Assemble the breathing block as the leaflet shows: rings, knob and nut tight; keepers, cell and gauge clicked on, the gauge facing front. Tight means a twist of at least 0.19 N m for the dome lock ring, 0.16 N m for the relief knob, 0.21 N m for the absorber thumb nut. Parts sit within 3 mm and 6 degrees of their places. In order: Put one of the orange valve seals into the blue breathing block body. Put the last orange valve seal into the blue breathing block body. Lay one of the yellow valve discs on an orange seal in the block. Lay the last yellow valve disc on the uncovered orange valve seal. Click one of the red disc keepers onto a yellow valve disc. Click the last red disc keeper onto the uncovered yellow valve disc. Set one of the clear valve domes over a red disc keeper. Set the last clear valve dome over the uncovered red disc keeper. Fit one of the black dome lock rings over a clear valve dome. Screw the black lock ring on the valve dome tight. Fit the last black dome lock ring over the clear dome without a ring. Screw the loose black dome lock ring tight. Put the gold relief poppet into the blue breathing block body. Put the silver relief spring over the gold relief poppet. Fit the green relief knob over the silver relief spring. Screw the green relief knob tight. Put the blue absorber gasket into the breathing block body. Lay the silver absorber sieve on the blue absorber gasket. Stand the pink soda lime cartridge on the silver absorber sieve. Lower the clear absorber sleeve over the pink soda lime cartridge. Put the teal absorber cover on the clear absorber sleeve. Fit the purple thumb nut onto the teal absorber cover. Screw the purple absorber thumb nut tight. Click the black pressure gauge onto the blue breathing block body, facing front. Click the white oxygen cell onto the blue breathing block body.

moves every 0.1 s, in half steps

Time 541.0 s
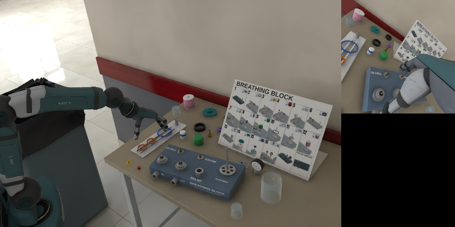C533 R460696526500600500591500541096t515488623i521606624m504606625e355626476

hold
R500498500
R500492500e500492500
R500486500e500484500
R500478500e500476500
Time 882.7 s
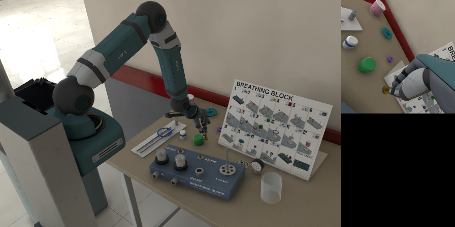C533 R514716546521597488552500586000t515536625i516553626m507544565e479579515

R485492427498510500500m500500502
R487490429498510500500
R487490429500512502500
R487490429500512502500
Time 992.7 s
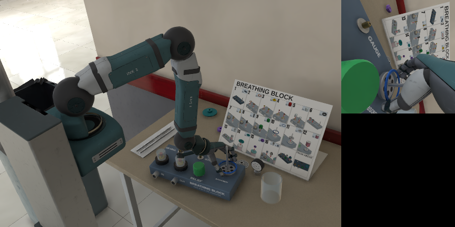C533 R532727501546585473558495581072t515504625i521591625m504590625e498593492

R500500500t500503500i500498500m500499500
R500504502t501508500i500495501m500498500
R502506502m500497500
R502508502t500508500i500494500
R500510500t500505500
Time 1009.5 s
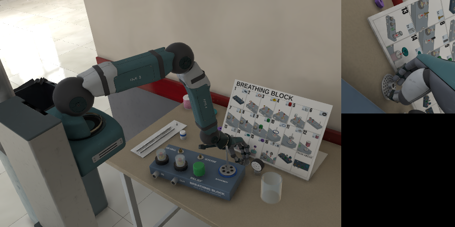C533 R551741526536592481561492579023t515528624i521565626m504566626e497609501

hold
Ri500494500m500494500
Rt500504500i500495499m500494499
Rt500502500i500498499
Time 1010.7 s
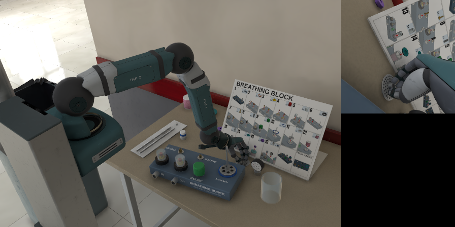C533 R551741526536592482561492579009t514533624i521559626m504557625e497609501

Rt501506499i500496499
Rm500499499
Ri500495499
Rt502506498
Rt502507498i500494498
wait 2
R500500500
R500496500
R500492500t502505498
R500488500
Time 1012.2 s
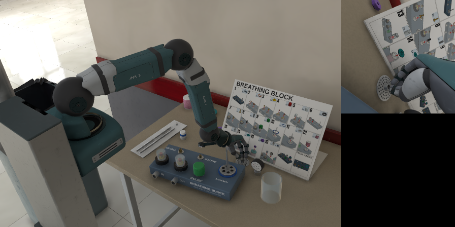C533 R551738526536591482561492579001t516539623i521553624m504556624e496606501

Rm500499500
Rt500501500
Rt500501500i500499500
hold
R502500498t499496502i500505502m500503501
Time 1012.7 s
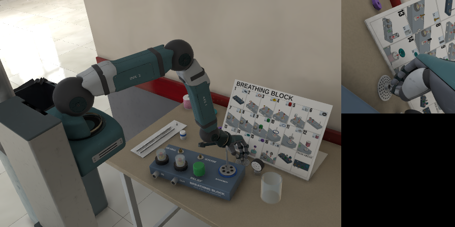C533 R551739526536592481561492579000t516540623i521553624m504555624e497606501

R509498495497496495500
R513498494495494491500
R517502493496494489500
R518506491496496489500
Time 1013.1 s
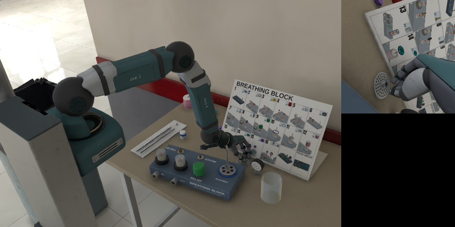C533 R554739525542588480558491581007t515536625i521558626m504558625e497608500

R511510494
R504510499
R502508500
R498506500
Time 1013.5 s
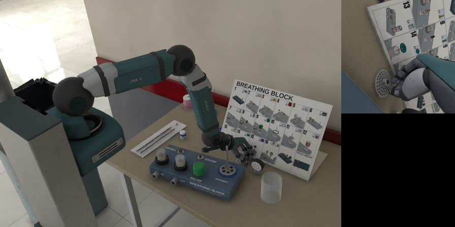C533 R555741524544588480557490582007t515536625i521558626m504558625e497610499

R490504502500498500500
R483500507
R484498510502498502500
R486500512501500504500
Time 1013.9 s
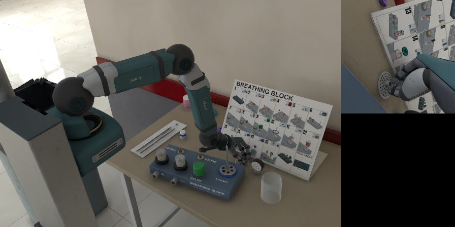C533 R552741526543588481556490582007t515536625i521558626m504558625e497610500

R486500512501500506500
R486500514503500507500
R485500516503502507500
R483500518503502507500
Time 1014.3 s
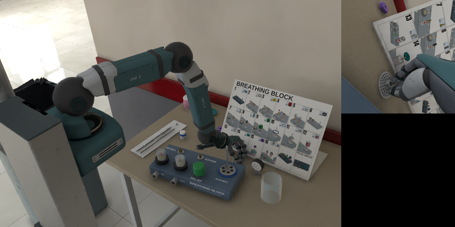C533 R549741529539590482557492582007t515536625i521558626m504558625e496609502

R483498518503502507500
R483498518503502507500
R483500516503502507500
R484500514503502507500
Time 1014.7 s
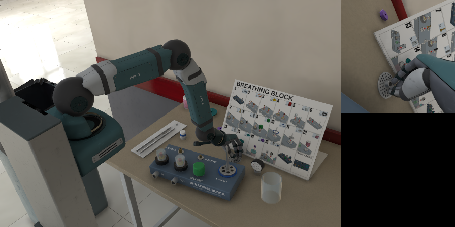C533 R545741532534593484559493581007t515536625i521558626m504558625e495608504

R486500514503502505500
R486500514503502505500
R488500510
R493500507502500502500
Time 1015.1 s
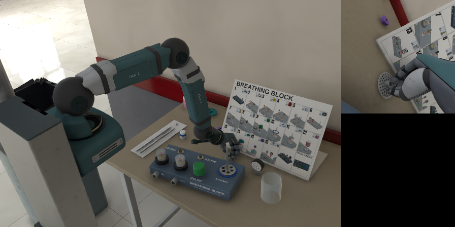C533 R542741534531594485560493580007t515536625i521558626m504558625e494607506

hold
R500500502
Rt501500500
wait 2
R500496500
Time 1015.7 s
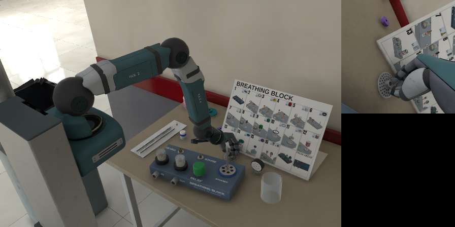C533 R542741535531594485560493580007t515536625i521558626m504558625e493607506

R502490500500502502500
R502486498501504504500
R502482498503508507500
R502478498506512511500
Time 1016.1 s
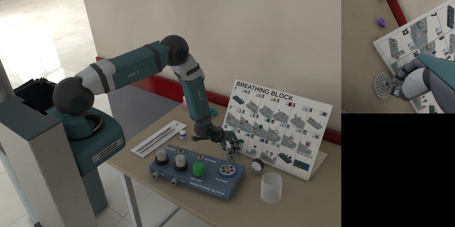C533 R542738535528595486562494578007t515536625i521558626m504558625e493604506

R504476499508514513500
R502480498508516513500
R500482498508516513500
R498484500508518513500
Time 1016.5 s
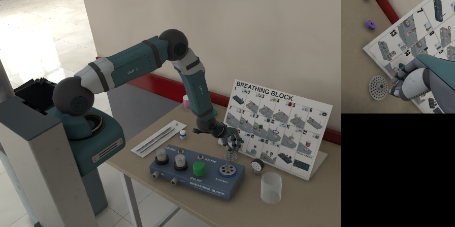C533 R542734535517598488571496570007t515536625i521558626m504558625e493599505

R500484500510518514500
R500484500510520514500
R498486500510520512500
R498486498511520510500
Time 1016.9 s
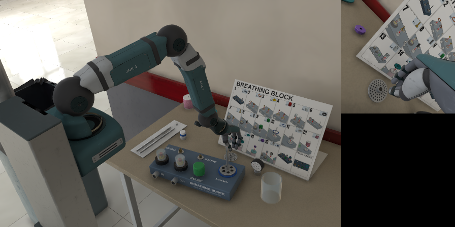C533 R542731535507600493580499560007t515536625i521558626m504558625e493595504

R498486498513522510500
R498486500513522510500
R498486500513520510500
R498488498511518508500
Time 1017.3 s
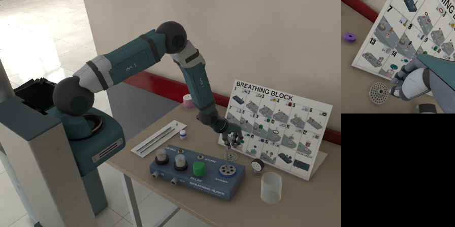C533 R541728535498600503589500545007t515536625i521558626m504558625e492592503

R496490497509516505500
R498492498508512503500
R500494498506508501500
hold
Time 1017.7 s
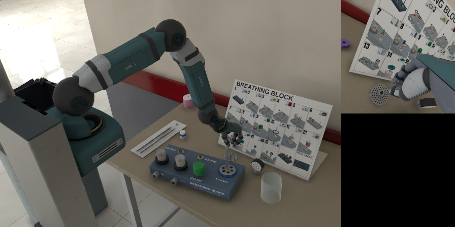C533 R540726535496599509593501537007t515536625i521558626m504558625e492590502

R500500500502502500500
hold
R498500500500500500500
Ri500501500
R500500500t500493502i500510502m500496496
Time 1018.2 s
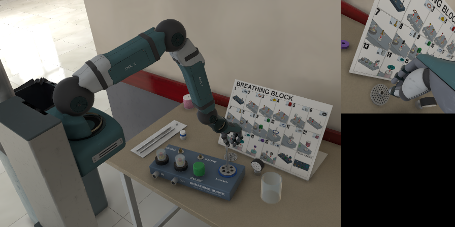C533 R540726535496599510593500536007t515536625i521558626m504558625e492590502

Rt499479503i498526503m501485481
Rt500468502i497532501m501484463
Rt500463498i496528499m502491459
Rt501474497i496524495m501500469
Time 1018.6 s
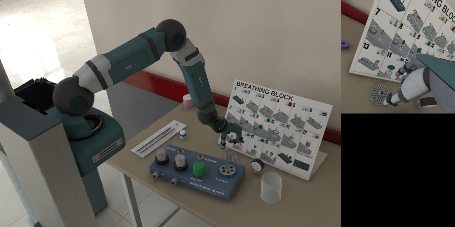C533 R540726535496599510593500536044t515506627i518589628m506541590e492591502

Rt500483496i497516496m500502484
Rt500490497
hold
Rt500497499
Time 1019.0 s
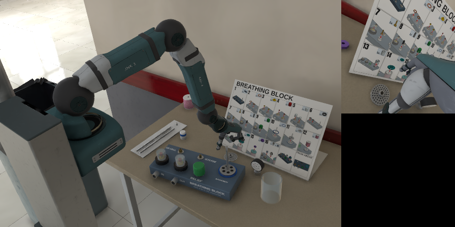C533 R540726535496599510593500536070t515490623i516605624m506543574e492591502

Rt500512501i500493501
Rt500516500i500489501
Rt500514500i500487501
Rt500503501i500495501
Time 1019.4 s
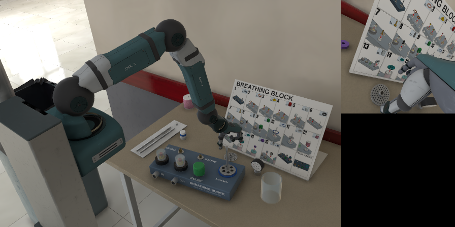C533 R540726535496599510593500536052t516502624i516595625m506543574e492591502

Rt500500501i500497500
Rt500502500i500498500
Rt500508500i500493500m500500498
Rt500508500i500493501m500500497
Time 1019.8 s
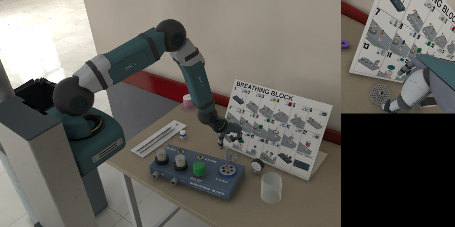C533 R540726535496599510593500536045t516506624i516589626m506543573e492591502

Rt500501498i499497495m500500501
R500504500t500504492i500491482m500500502
R500510500t500507483
R500518500i501492487
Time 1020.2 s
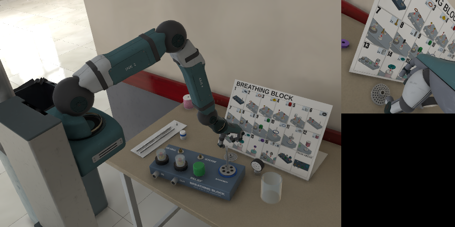C533 R540728535496599510593500536031t516514614i516578609m506543574e493591503

R500526500t500508489i501491496
R500532500t501509496i501491499
R498534500t501509498i500495500
R498534500t500503499i500498500
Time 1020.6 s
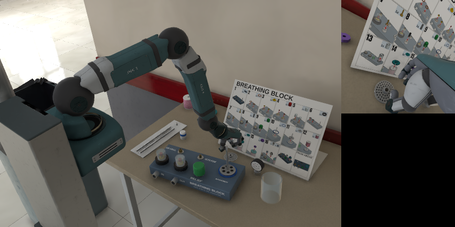C533 R540734535496599510593501536018t517524606i517569608m506543574e494597503

R500530500i500499500
R500522500t500499500
R500516500
Rt500501500i500497499m500500499
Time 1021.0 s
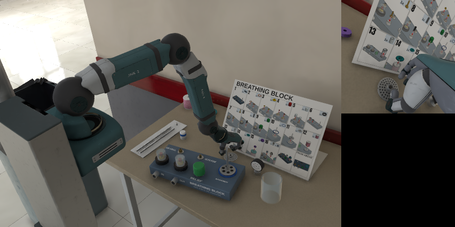C533 R540739535496599510593500536018t517523606i517569607m506543574e494602504

Rt501500500i500499500m501500500
Rt500502500i500498500m500500499
Ri500501500m500500501
R500502500i500501500
R500506502t500501500
R500510502
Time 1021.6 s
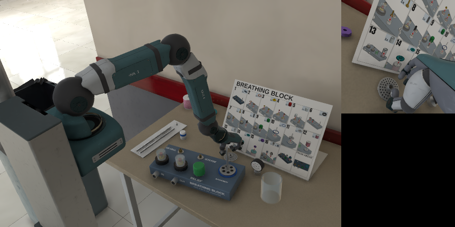C533 R540739535496599510593500536015t517525606i517568607m506543575e494603504

R500510502
R500510502
R500512500
R498512500
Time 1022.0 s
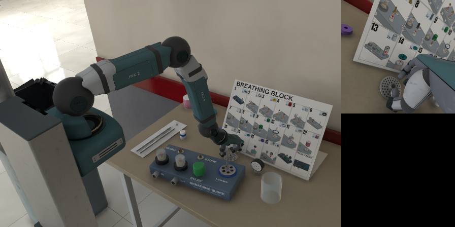C533 R540742535496599510593500536015t517526606i517568607m506543575e495605504

R500512500
R500512500
R500512500
R500510500
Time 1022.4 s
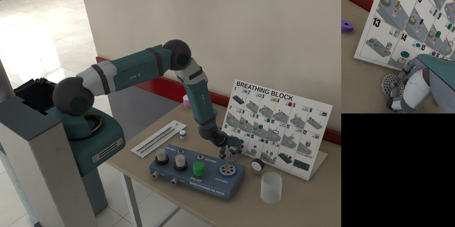C533 R540744535496599510593500536015t517526606i517568607m506543575e495608504

R500510500
R500508500
R500506500
R500504500
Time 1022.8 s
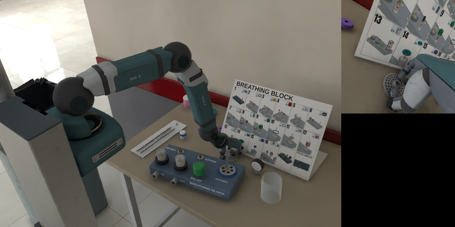C533 R540746535496599510593500536015t517526606i517568607m506543575e495610504

R500504500
R500504500
R500504500
hold
R500500500
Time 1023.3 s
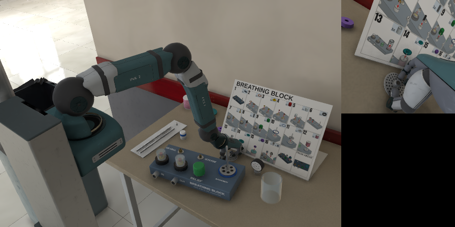C533 R540747535496599510593500536015t517526606i517568607m506543575e495610504

hold
hold
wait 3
R500498502500498500500
hold
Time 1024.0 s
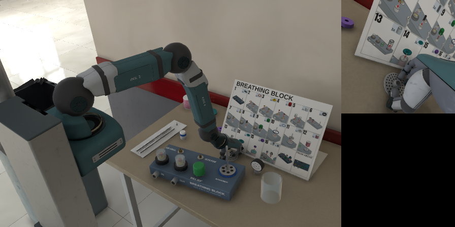C533 R540747536496599510593500536015t517526606i517568607m506543575e495610504

R500498502
R499500504
hold
R500502502
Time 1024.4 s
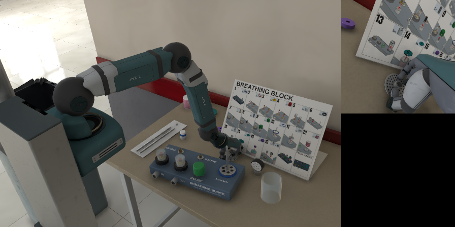C533 R540747536496599510593500537015t517526606i517568607m506543575e495610505

R500502500
hold
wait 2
R498498498
hold
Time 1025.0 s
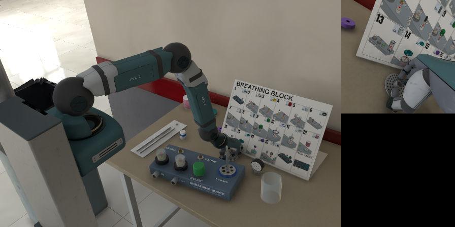C533 R540747536496599510593500537015t517526606i517568607m506543575e495610505

R500500498
hold
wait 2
Rt501505500i501496500
R502502500
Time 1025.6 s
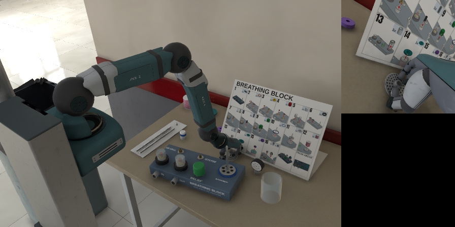C533 R540747536496599510593500537012t517528606i518567607m506543575e495610505

Ri500495500
Ri500496500
Ri500496500
Rt500497500i501496500
Ri500496500
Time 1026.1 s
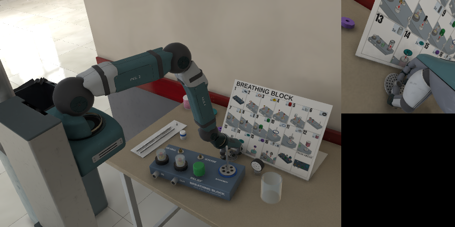C533 R540747536496599510593500537007t518531606i518562607m506543575e495610504

Ri500496500
Ri500496501
Ri500501500
Rt500503499i500499499m500500498
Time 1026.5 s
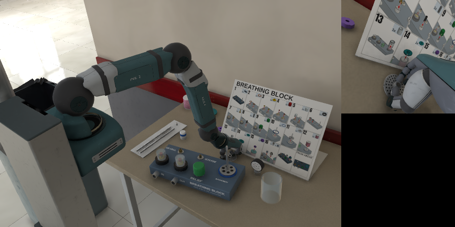C533 R540747536496599510593500537008t518528606i518558607m506543575e495610504

Rt500504499m500500497
Ri500498499
R500498500t500503500i500497500m500500497
R500496500m500500497
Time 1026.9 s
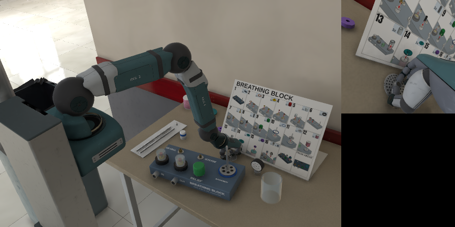C533 R540747536496599510593500537005t518531606i518558607m506543572e495610505

R500492500i501496499m500500497
R500490498t500502499m500500497
R500486498m500500497
R500482500
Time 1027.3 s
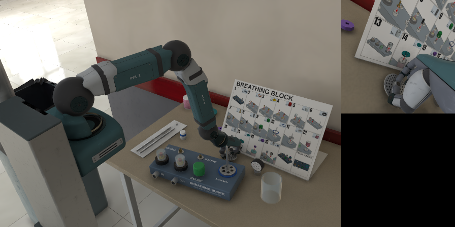C533 R540744536496599510593500537004t518532606i519558608m506544567e495608504

R500484500m500500497
R500492500500500500500
hold
hold
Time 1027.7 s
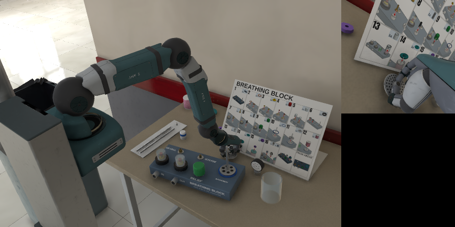C533 R540743536496599510593500537004t518532606i519558608m506544565e495606504

R500488500
R500474498
R498458498
R496446497
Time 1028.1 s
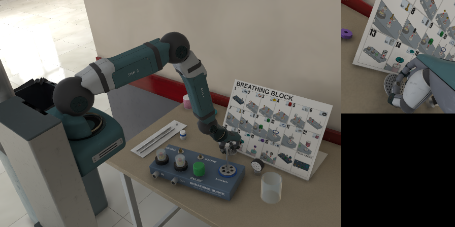C533 R540736535496599510593500537004t518532606i519558608m506544565e494601504

R497442495
R497442491
R498442488500502500500
R496440485
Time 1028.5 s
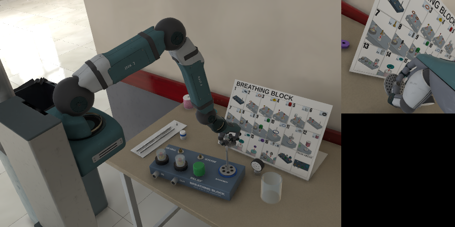C533 R539724533497599510593500536004t518532606i519558608m506544565e492589502

R495442481500504500500
R495446479
R495448477500504502500
R496448475500504502500
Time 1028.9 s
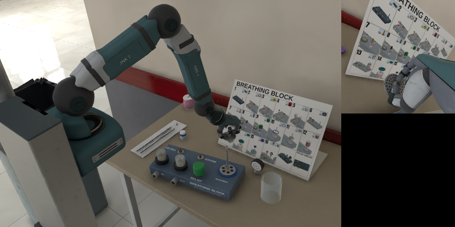C533 R538712529497599510594500533004t518532606i519558608m506544565e489578498

R494446471500506500500
R493448469500506500500
R492456462500506500500
R491464454500508502500
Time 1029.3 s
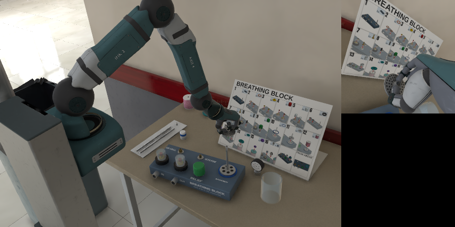C533 R537701521498599510596499529004t518532606i519558608m506544565e486567493

R490474448500510502500
R489482444500510500500
R487492441500510500500
R487498441500512500500
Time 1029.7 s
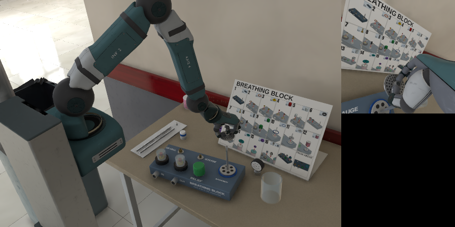C533 R534698510498599511598500521004t518532606i519558608m506544565e484562487

R490502446500510500500
R493506454500508500500
R494512471500506502500
R496514485
